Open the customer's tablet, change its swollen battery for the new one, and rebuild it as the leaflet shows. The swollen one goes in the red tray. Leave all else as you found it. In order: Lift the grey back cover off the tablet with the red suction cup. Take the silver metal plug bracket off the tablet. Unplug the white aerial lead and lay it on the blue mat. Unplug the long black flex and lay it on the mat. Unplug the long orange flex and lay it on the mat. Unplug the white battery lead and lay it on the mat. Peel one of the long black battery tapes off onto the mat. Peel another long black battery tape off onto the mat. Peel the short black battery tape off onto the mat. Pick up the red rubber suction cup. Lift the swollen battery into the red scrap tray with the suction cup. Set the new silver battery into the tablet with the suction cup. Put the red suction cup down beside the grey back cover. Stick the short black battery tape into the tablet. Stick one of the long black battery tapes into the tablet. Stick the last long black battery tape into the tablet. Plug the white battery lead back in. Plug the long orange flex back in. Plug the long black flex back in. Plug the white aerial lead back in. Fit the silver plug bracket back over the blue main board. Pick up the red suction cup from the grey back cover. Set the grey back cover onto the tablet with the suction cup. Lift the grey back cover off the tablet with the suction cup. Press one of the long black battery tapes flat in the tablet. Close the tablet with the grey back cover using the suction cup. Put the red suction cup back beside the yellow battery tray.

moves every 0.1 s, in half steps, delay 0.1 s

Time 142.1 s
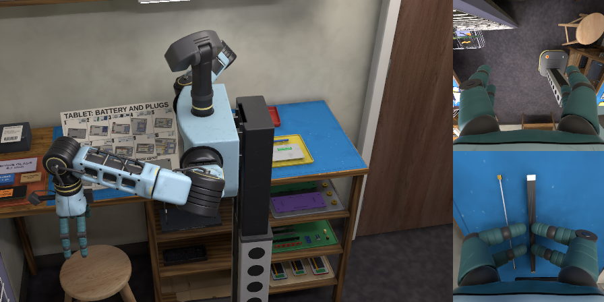C536 R461841773499600502523502403006t519490609i519512610m481511610r481490609e498735726 L419733490499600502487498599112t519566631i519434631m481434631r481566631e490700487

Ri500499500
hold
hold
hold
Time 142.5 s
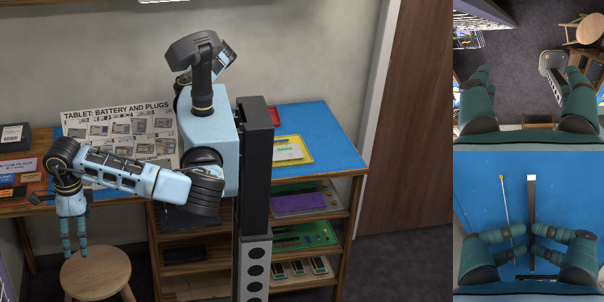C536 R461840773499600502523502403005t519490609i519511610m481511609r481490609e498735726 L419733490499600502487498599112t519566631i519434631m481434631r481566631e490700487

R490490493t500505500i500494500m500495500r500505500
R477482488
R459480482t500505500i500494499m500495500r500505500
R445486477t500502499i500497497m500497498r500503498
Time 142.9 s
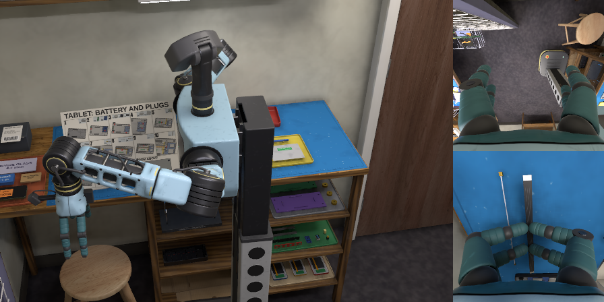C536 R458838771499600502523502403000t519494610i519507610m481507610r481493610e498734726 L419733490499600502487498599112t519566631i519434631m481434631r481566631e490700487

R432492475t500506495i500490492m500490492r500509493
R426496473t500510492i500485487m500485487r500515488e467506511
R421498472t500511491i500483485m500484485r500516486
R418498473499500502500
